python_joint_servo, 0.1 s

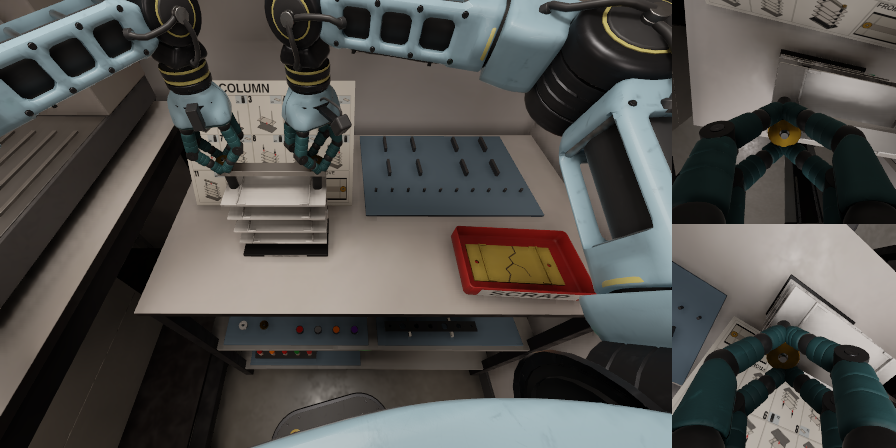R joints 110 23 -99 82 -72 91 127, 508 -73 251, 0 0 -100, -35 93 0, 0, tips 20 -4 130, 19 7 131, -19 4 131, -19 -3 129. L joints 104 19 -94 70 -78 96 -42, 547 85 250, 0 0 -100, -5 -100 0, 0, tips 19 5 130, 19 -6 131, -19 -6 131, -19 6 130. Torso joints 765. Base. Camera 127 -17 576, 58 -14 -80, -24 -97 0
right.servo_j([1.917, 0.396, -1.734, 1.429, -1.256, 1.592, 2.218])
right.gripper.move(0.000)
right.move_thumb(0.020, -0.004, 0.130)
right.move_index(0.019, 0.007, 0.131)
right.move_middle(-0.019, 0.004, 0.131)
right.move_ring(-0.019, -0.003, 0.129)
left.servo_j([1.817, 0.339, -1.632, 1.218, -1.361, 1.668, -0.737])
left.gripper.move(0.000)
left.move_thumb(0.019, 0.005, 0.130)
left.move_index(0.019, -0.006, 0.131)
left.move_middle(-0.019, -0.006, 0.131)
left.move_ring(-0.019, 0.006, 0.130)
torso.move(0.765)
base.move(0.000, 0.000, 0.000)

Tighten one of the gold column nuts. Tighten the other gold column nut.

right.servo_j([1.968, 0.388, -1.802, 1.426, -1.199, 1.555, 2.807])
right.move_thumb(0.019, -0.007, 0.129)
right.move_index(0.019, 0.005, 0.128)
right.move_middle(-0.019, 0.005, 0.128)
right.move_ring(-0.019, -0.005, 0.129)
left.servo_j([1.798, 0.334, -1.600, 1.205, -1.387, 1.689, -1.347])
left.move_thumb(0.018, 0.008, 0.130)
left.move_index(0.019, -0.005, 0.129)
left.move_middle(-0.019, -0.005, 0.129)
left.move_ring(-0.019, 0.005, 0.128)
